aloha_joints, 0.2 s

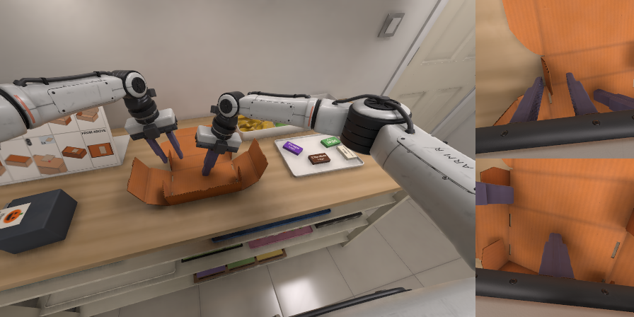R joints 84 16 -94 66 104 -66 43, 556 7 868, -1 39 -92, 3 -92 -39, 0. L joints 97 14 -112 51 114 -73 35, 618 112 902, 3 -13 -99, 3 -99 14, 44. Torso joints 355. Base. Camera 150 -18 1326, 69 -15 -71, -22 -98 0
[1.699, 0.241, -1.960, 0.893, 1.996, -1.274, 0.606, 0.34, 1.468, 0.282, -1.640, 1.143, 1.813, -1.150, 0.749, 0.00, 0.355, 0.000, 0.000, 0.000]

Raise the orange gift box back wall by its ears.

[1.738, 0.187, -2.049, 0.878, 1.988, -1.329, 0.636, 0.34, 1.537, 0.272, -1.618, 1.092, 1.831, -1.246, 0.730, 0.31, 0.354, 0.000, 0.000, 0.000]
